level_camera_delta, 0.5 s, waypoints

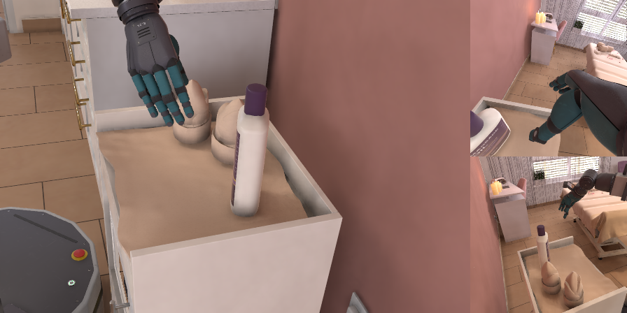R -54 413 764, 42 91 7, 11 2 -99, 93, tips 15 -10 122, 21 103 119, 4 105 123, -13 105 119, -28 102 98. Camera 708, 4 57 82, 100 -7 0

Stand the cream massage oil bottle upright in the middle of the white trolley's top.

R552493514497432495500i500500500
